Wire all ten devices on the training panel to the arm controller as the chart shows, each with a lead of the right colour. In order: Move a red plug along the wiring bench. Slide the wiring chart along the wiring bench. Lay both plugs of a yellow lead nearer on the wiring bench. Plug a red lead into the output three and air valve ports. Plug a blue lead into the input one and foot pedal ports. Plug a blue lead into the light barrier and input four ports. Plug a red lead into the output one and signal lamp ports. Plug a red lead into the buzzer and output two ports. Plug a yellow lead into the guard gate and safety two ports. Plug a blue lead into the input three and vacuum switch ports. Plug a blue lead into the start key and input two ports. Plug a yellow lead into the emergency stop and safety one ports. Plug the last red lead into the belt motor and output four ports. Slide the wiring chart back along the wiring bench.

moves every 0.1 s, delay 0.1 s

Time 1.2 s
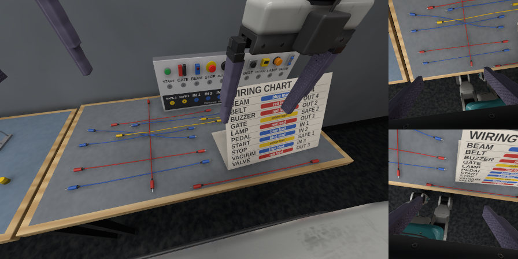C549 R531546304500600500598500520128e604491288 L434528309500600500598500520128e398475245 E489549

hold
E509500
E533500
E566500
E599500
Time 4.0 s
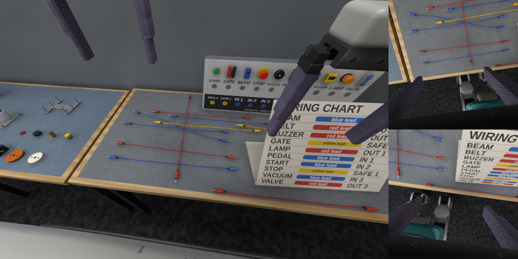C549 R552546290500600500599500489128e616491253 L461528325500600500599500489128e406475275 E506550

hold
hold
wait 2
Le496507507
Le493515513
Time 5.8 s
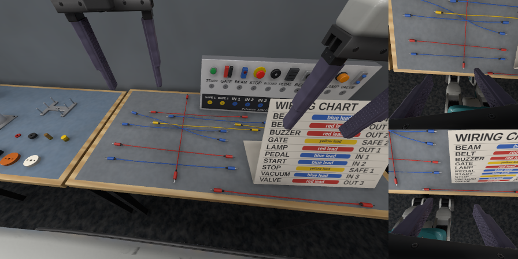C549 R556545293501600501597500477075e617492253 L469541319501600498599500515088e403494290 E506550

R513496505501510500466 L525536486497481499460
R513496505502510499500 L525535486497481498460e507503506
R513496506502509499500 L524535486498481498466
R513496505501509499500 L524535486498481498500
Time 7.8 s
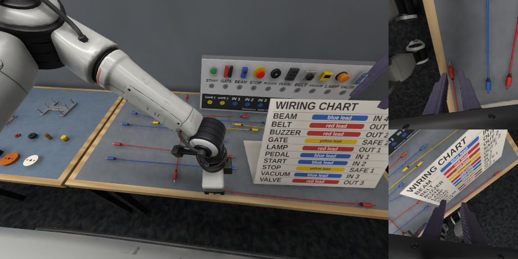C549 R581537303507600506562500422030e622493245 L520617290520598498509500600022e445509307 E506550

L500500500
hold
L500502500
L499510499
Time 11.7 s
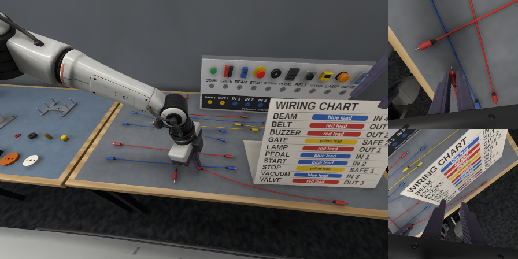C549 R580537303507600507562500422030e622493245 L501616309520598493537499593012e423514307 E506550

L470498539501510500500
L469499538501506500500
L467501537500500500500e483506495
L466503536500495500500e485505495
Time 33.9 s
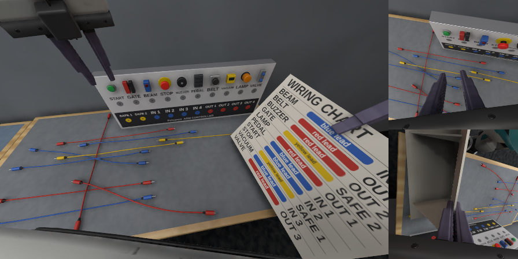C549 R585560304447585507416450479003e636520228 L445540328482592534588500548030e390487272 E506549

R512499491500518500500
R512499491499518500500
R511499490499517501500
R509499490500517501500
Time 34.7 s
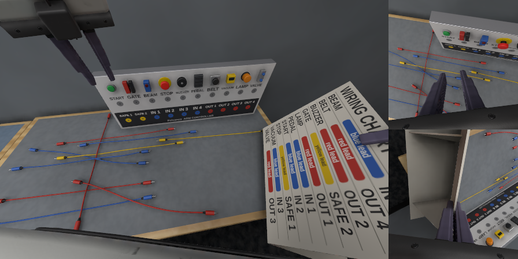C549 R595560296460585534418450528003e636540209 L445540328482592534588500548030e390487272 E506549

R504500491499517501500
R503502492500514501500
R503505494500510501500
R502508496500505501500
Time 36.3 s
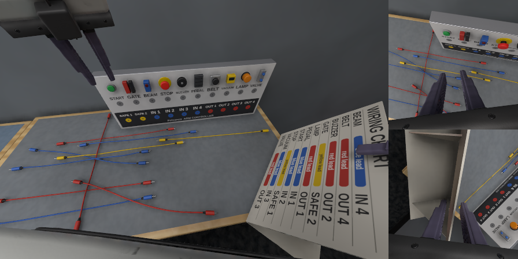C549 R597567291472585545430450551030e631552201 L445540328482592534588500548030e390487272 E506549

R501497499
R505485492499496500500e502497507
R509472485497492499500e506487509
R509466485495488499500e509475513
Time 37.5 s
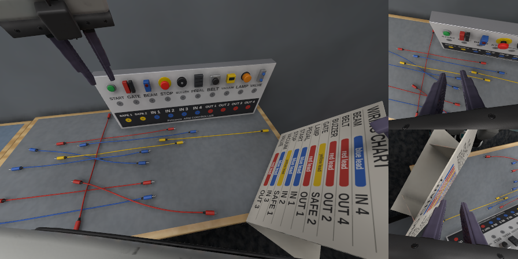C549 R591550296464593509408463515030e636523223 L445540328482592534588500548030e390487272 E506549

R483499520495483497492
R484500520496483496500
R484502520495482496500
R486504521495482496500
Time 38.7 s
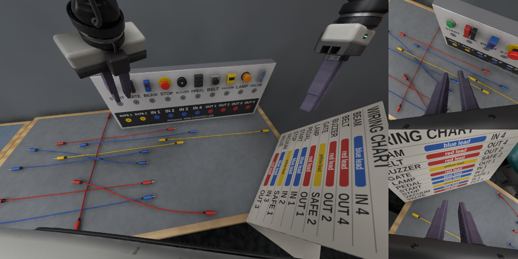C549 R576560323495596472418480447022e609502272 L450557332469590530571501571019e401485281 E506550

R501524523500483493500 L511535508501483502500
R502525523500483493500 L511534508501483502500
R502526523500482493500e476507518 L510534507502483502500
R502526523500482493500 L510535507502484502500
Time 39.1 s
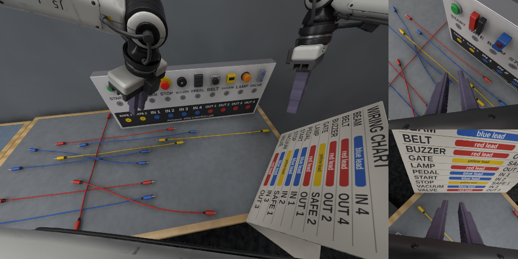C549 R576570333513595471433487427022e598505282 L454572335459589522549501587019e414488292 E506549

R503526523500483493500 L511535508502484501500
R503526523500483493500 L511535508501483502500
R503526523501482493500 L510535508501483502500
R502526523501482493500 L510535508501484502500
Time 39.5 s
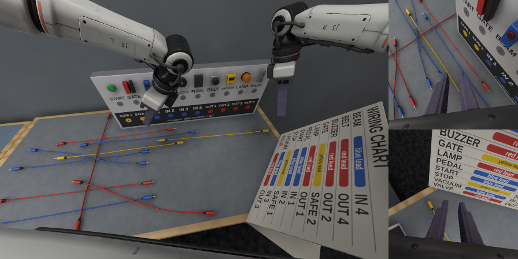C549 R577582343530592476453492412022e587511290 L459588339451587512525501597019e428497301 E506549

R502527522500482493500 L510535508501484502500
R504529521500482493500 L511536508501483502500e526537513
R506532518501483493500 L509536507501484502500e522540511
R508537514502483494500 L506534505501488502500
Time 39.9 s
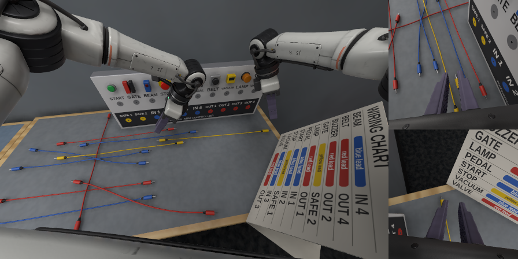C549 R579594353545588486478495403022e579518295 L463604342447585499499501600019e440511308 E506549

R509540510503483494500 L504529503501491501500
R510538505503485495500 L502517501
R508531502502489497500
R504517500502494499500 L500500500
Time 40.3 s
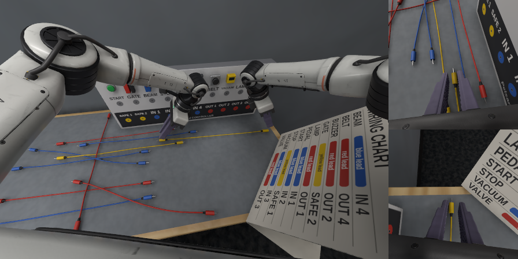C549 R583611356554584500501499400022e580524295 L465613343446584493488500599019e447522310 E506550

hold
L500500500500500500500
hold
R500501500499499500500 L500502500
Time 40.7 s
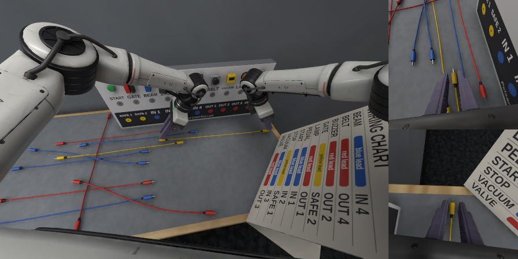C549 R584614356554584503504501400022e581526295 L465613343446584494488500599019e446522310 E506549

R501508501499496499500 L499509500
R501517501499494499500 L498517500e499515502
R500520500 L498520500e497519502
R500518500500498500500e502515500 L499517501e500515501
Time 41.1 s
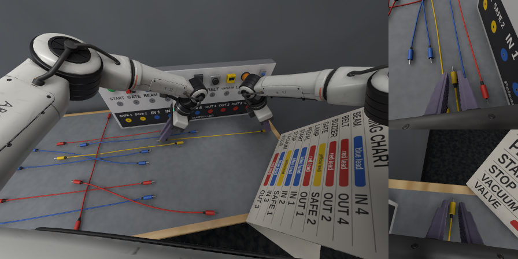C549 R584619356554584505510499401022e581528295 L464619343446584493488500599019e446526310 E506549

R500511500 L500510500e501507500
Le499502500
hold
R500500500500500500478 L500501501500500500481
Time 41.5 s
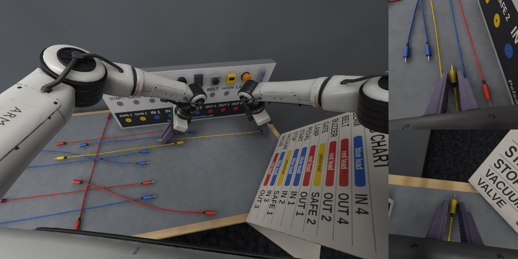C549 R584623356554584506511499401022e581532295 L464622343446584493488500599019e446530310 E506549

hold
hold
hold
hold
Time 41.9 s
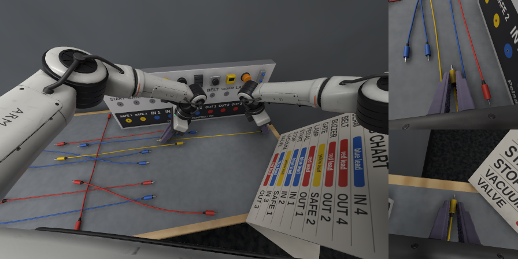C549 R584623356554584506511499401012e581532295 L464623343446584494488500599012e446530310 E506550

hold
hold
hold
hold
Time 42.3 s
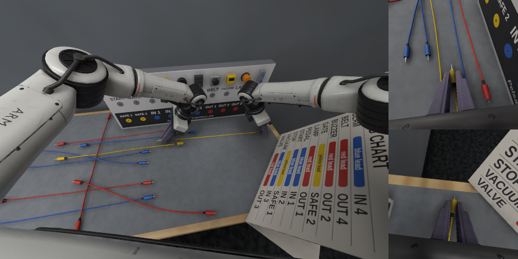C549 R584623356554584506511499401011e581532295 L464622343446584494488500599012e446530310 E506550

hold
hold
hold
R497484499500499500500 L499483499
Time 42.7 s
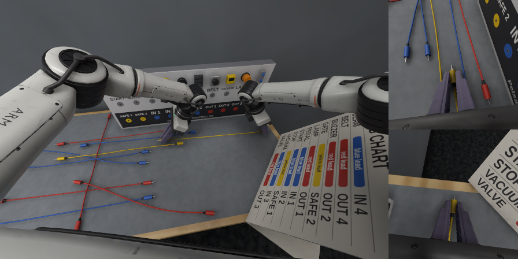C549 R584623356554584506511499401011e581532295 L464622343446584494488500599012e446530310 E506550

R494467497 L498466496
R487459490500498500500 L491459487500501500500
R480463481500497500500 L483464477
R472474473500496500500 L475474468500501500500
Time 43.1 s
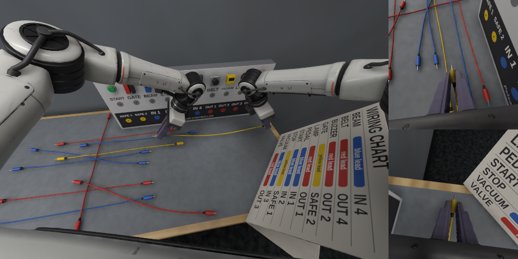C549 R580609353554584508514500401011e584524294 L462609339446584495490499599012e441522310 E506549

R466485467499496500500 L470485461499502500500
R464494464499496500500 L467495459499502501500
R463501463500496500500 L466501458499501501500e467488489
R463508463500496500500 L467507458499501501500
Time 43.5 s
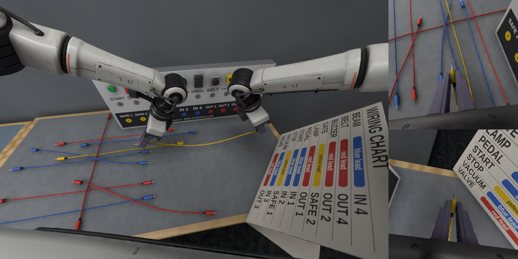C549 R565603339553584512521501402011e585515292 L449604323446584497493499600012e424512306 E506549

R465512465499496500500 L468511460499502500500
R470517470499497501500 L471516465
R476521476499498501500 L477520471e475518495
R485524484 L484523481499500501500e482525499
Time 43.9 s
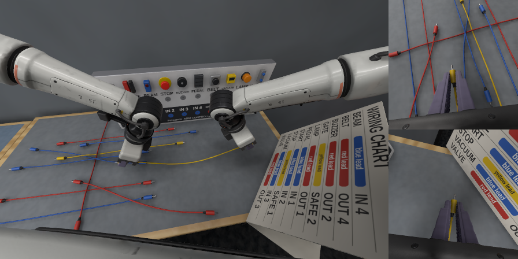C549 R551609325552584515526501404011e580516294 L436609307446584498495499600012e411510302 E506549

R492526491500499500500 L490525490e490526502
R497526496 L494525495e493527502
R499523498 L496523497
R499514499 L498514498
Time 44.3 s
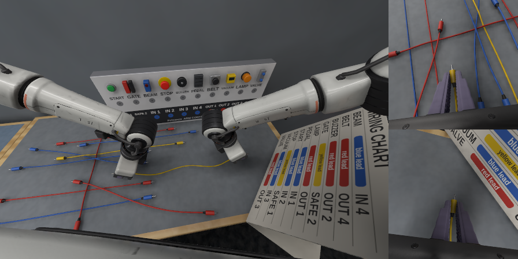C549 R548619321552584515527500404011e575522296 L431619302445584497495500600012e405521302 E506549

hold
L500500500
hold
R500500500500500500514 L500500501500500500514
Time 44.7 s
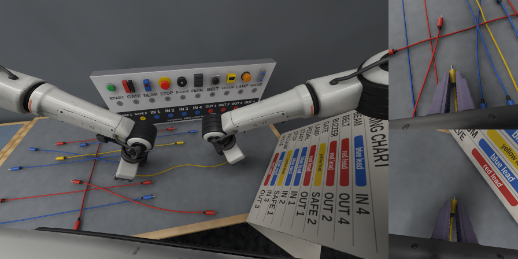C549 R548622321552584515527500404011e574524297 L431621302445584498496500600012e405524302 E506549

L500500500
hold
hold
hold
hold
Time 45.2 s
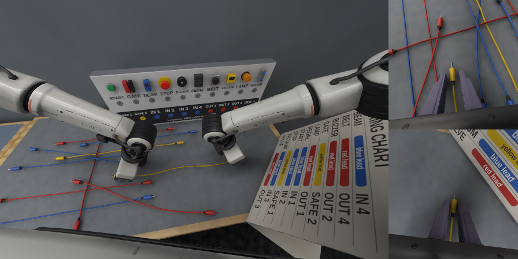C549 R548622321552584515527500404026e574524297 L431621302445584498496500600026e405524302 E506549

R500497500 L500499500
R498485497 L500491500
R494474492500501500500 L498482500500501500500
R485478479500504500500 L489479498500502500500
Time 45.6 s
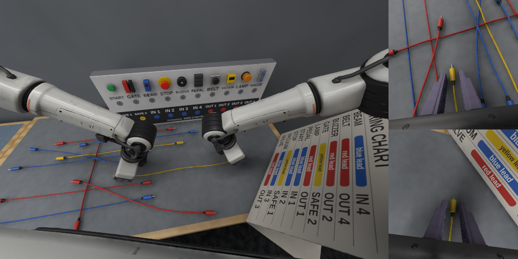C549 R547619320552584515528500404025e575523296 L431620302445584498496500600026e405523302 E506550

R476488467500507500496e483493502 L478482497500504500496
R471493461499508500500 L471488496500505500500
R471494460499508500500 L468492495500506500500e466499475
R471495460499507500500 L467493495500506500500e463506470
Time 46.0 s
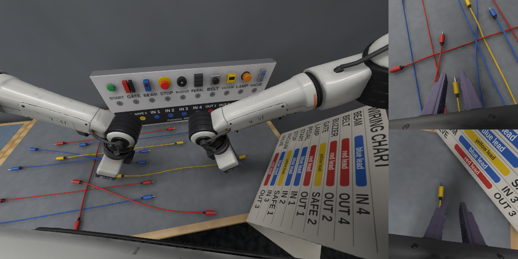C549 R538612308553584511519501402021e569519297 L423612301446584501501500600026e395518295 E506550

R471495460500507500500 L467494495500506500500e464508466
R471495460500508499500 L467494495500505501500e465511463
R471495460499508500500 L468495495500505501500e466515459
R471497461499507500500 L469500495500505501500e470519458
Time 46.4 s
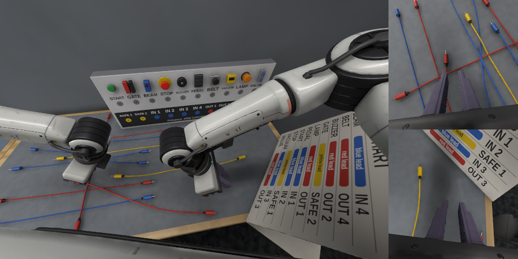C549 R526610290554584505508501400021e556521298 L409610299447584506510500599022e378522280 E506550

R472501462499507500500 L472506495500505501500e475520460
R478509470500505500500 L479510497e485518472
R485515480500503500500 L486510498500502501500e491513483
R493511490 L494506499
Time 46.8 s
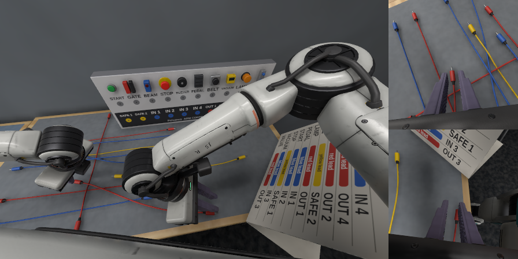C549 R514611275555584500499500400021e543525297 L397612297447584509516500599022e368530263 E506549

R498504497
hold
hold
L500501500
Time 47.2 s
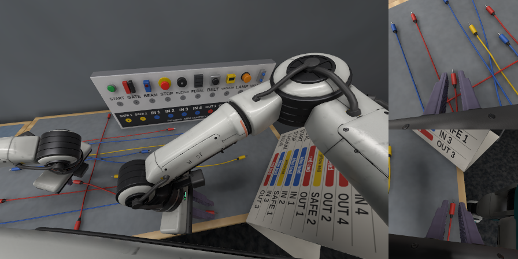C549 R512614272555584499498500400021e540527296 L395613297446584510518500598022e367532261 E506549

hold
R500505500500501500500 L500505500
R500514500 L499514500500499500500
R499520500499501500500 L499520500
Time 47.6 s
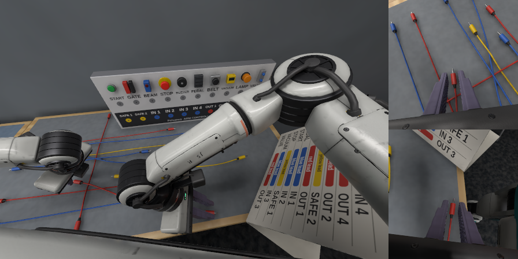C549 R512615272554584499497500400021e540528296 L395614297446584510517500598022e367532262 E506550

R499520500 L499520500e503508504
R500514500 L500514500
L500506500
R500501500
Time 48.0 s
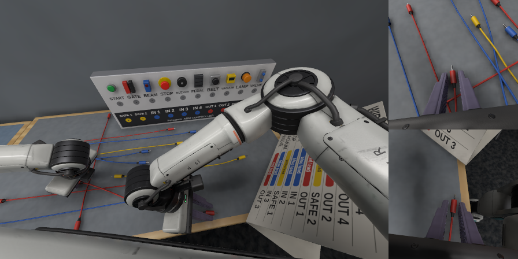C549 R512622272555584497496499400021e539533296 L395622297446584509517500599022e368534264 E506550

hold
R500501500500500500478 L501501500500500499478
hold
hold
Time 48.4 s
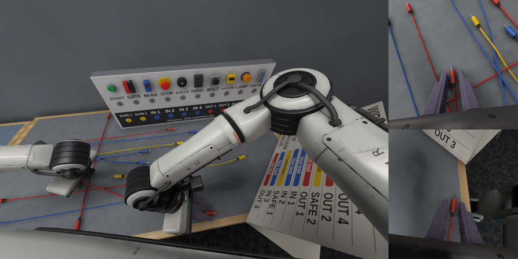C549 R512622272555584497496499400022e539533296 L395622297446584509516500599022e368534264 E506550

hold
hold
hold
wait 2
R500484505500498501500 L502494499
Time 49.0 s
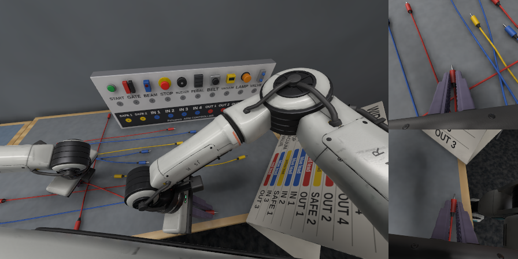C549 R512622272555584498496500400012e539533296 L395622297446584509516500599012e368534264 E506549

R501470512500496500500 L506486500
R513469525500492500500 L521480505501502500500
R526476536500488500500 L536479512502505500500
R534480542500486500500 L546483518502506500500
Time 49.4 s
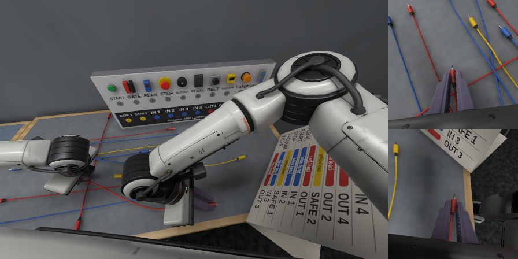C549 R514613278554584502503500400012e544526297 L399617298447584511518499598012e370533267 E506549

R534481542500486499500 L550489520503506499500e535495549
R532481542500485499500 L551493521503507499500e540495548
R532481542500484499500 L552493522503507498500e543496542
R532482541500482499500 L553493521503507498500e544495537
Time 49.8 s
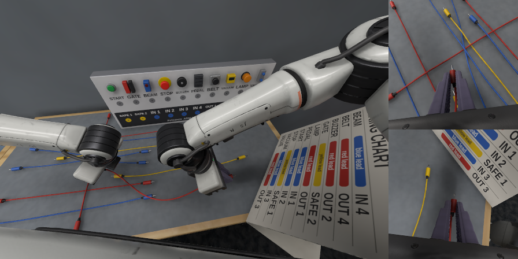C549 R530603299552584514528500404012e565514296 L423611307449584520529494596012e389531292 E506549

R530483540500481499500 L552492521503508498500e547487532
R527483537501481500500 L552492521504508498500e546487527
R525484535501481500500 L552493521504508498500e546486522
R523485533500481500500 L552492521504509497500e544483516
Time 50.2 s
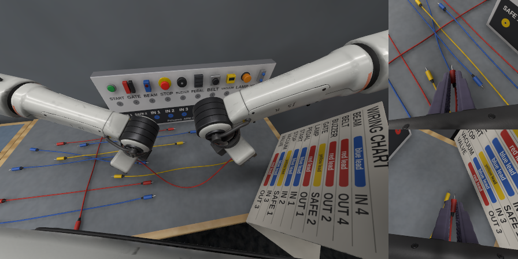C549 R541597314547584527550500414012e578509292 L443608315453584529537490592012e404527302 E506549

R522487531500482500500 L552492522504510497500e541486512
R521487530500481500500 L553492523504511496500
R521486530500481499500 L553492523505512496500
R520488530500481500500 L554493522505513495500
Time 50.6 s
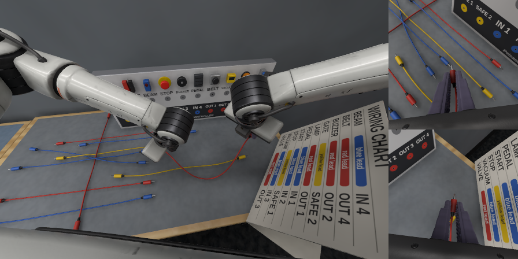C549 R551590328537584539573500431012e594505285 L466604324461583539550483585012e423521308 E506550

R518490530501481500500 L554493522505514495500
R517492529501481500500 L554492522505515495500
R515494529500481500500 L554492522506515495500
R514495529500481500500e519504485 L554492523506514494500
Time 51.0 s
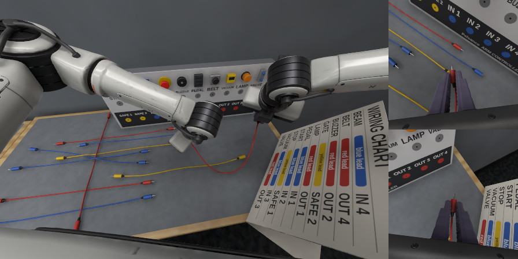C549 R560585342523584549591500458011e609506274 L493600335477582553566473570012e439521310 E506550

R512497528500481500500e515504488 L554493523505514494500
R511499528501481500500 L554495523505515494500
R511501527501481500500 L554498524505516494500
R510501527501481500500 L553503526505516493500
